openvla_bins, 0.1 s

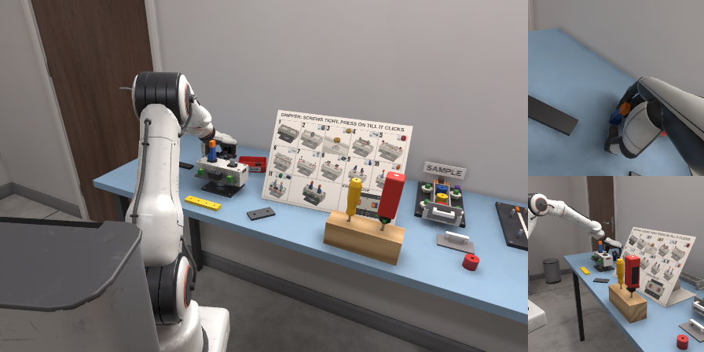R -189 -36 1307, -4 84 54, 46 -46 76, 20, tips 24 37 155, 24 95 157, 9 62 105, -14 57 94, -30 55 84. Base. Camera 1391, 2 -89 -46

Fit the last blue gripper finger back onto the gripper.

128 128 128 128 128 128 38 128 128 128 128 128 128 128 128 128 128 128 128 128 128 128 128 128 128
